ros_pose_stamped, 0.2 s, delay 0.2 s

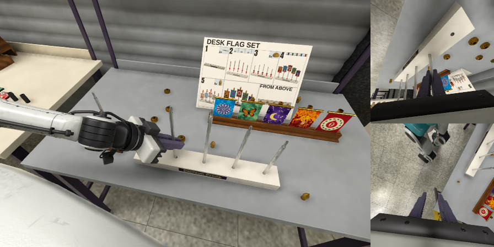R 300 -362 338, 0 1 -100, 87 50 0, 38. L 424 190 106, 61 -37 -70, 52 86 0, 9. Base. Head 25 48. Camera 141 33 558, 61 28 -74, 42 -91 0
right_pose: {position: {x: 0.2997, y: -0.3615, z: 0.3384}, orientation: {x: -0.502, y: -0.865, z: -0.003, w: 0.001}}
right_gripper: {position: 0.0384}
left_pose: {position: {x: 0.4245, y: 0.1900, z: 0.1058}, orientation: {x: 0.246, y: 0.889, z: -0.105, w: 0.373}}
left_gripper: {position: 0.0090}
base: {forward: 0.0000, left: 0.0000, turn_left: 0.000}
head: {pan: 0.436, tilt: 0.836}

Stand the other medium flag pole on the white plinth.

right_pose: {position: {x: 0.3002, y: -0.3612, z: 0.3383}, orientation: {x: -0.502, y: -0.865, z: -0.002, w: 0.001}}
left_pose: {position: {x: 0.4285, y: 0.1898, z: 0.1017}, orientation: {x: 0.245, y: 0.890, z: -0.101, w: 0.371}}
left_gripper: {position: 0.0001}
head: {pan: 0.433, tilt: 0.835}
